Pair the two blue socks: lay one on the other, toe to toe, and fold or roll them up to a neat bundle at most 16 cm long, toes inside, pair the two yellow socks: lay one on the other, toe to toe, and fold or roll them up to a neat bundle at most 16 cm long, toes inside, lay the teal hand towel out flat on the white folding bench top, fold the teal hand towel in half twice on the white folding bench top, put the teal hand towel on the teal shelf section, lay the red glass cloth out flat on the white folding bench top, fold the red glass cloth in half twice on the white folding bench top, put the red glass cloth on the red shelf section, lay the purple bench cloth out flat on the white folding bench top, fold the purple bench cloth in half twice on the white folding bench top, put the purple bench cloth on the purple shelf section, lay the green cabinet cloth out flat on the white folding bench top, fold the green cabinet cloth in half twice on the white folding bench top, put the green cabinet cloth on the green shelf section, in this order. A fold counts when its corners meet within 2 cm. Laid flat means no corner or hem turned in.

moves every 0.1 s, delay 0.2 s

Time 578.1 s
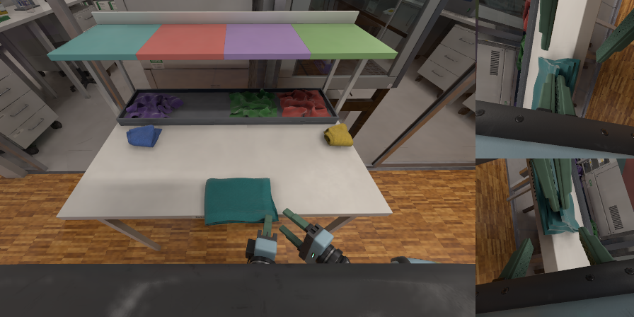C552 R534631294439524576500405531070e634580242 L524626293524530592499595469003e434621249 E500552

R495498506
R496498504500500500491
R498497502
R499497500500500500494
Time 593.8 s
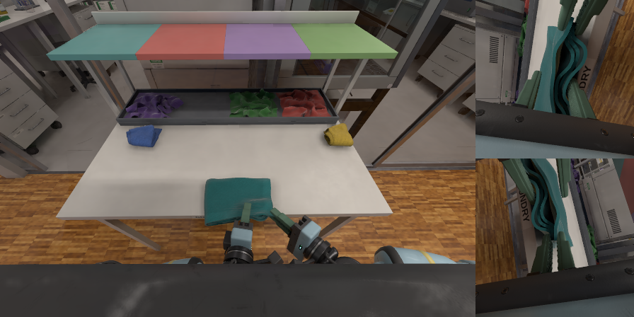C552 R526625297439524575501405530009e630583247 L508625299517532593499595467041e421618250 E500552

hold
hold
hold
L498500500
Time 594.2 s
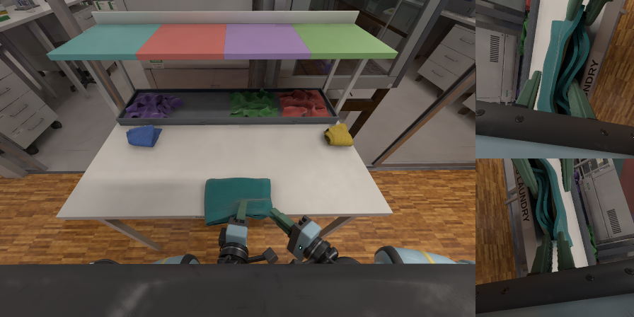C552 R526625297439524575501405530009e630583247 L505624300517532593499595467041e419618251 E500552

L496500500
L493499500501499500500
L491498500
L488499500e488496502
Re499499503 L487499500501500500500
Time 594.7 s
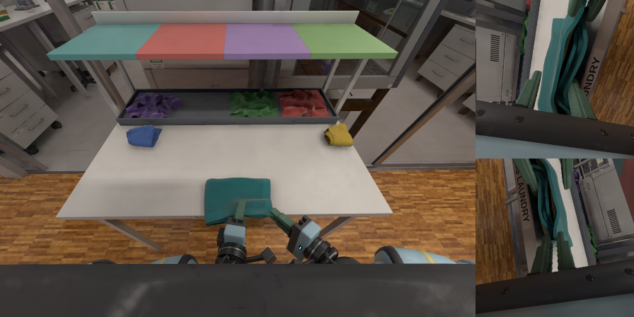C552 R526625297439524575501405531009e630583247 L504623300517532593499595468041e417617250 E500552

L487499500
L487499500
L487499500
L487500500
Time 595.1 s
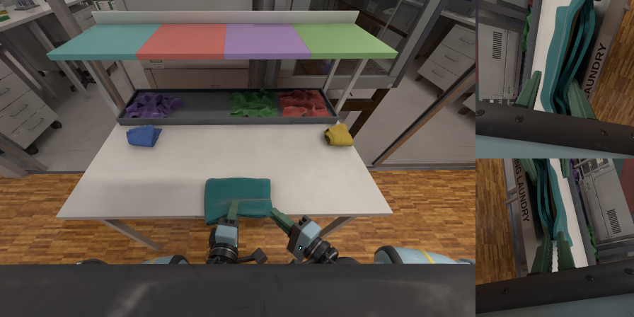C552 R526625297439524575501405530009e630583247 L499623300517531594499595469041e412616251 E500552

L487500499
L486500499
L486500499
L487501499
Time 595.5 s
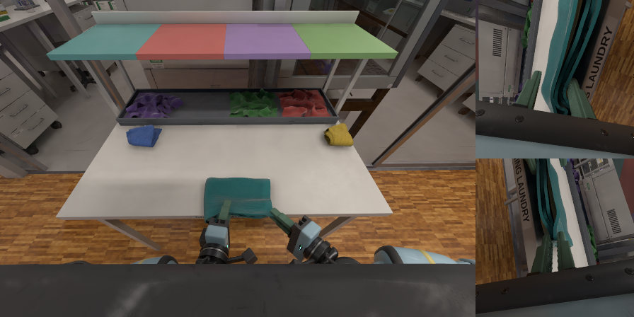C552 R526625297439524575501405531009e630583247 L493623300517531594499595469041e406614249 E500552

L491501499
L494500499
hold
L499500500
